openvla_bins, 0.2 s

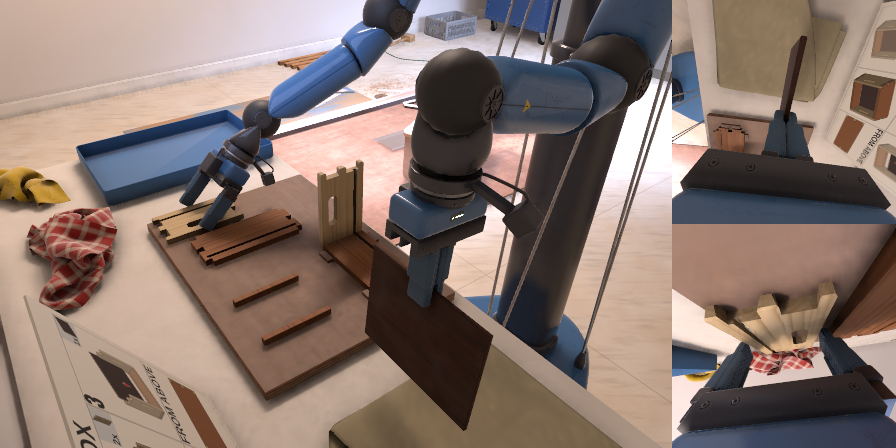R -276 -26 1066, -58 81 7, 57 46 -68, 94. L 99 72 592, -4 85 53, -82 27 -50, 5. Base. Camera 617, -1 -83 -56

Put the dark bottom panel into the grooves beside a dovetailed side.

128 130 129 128 128 128 254 128 128 128 128 128 128 1 128 128 128
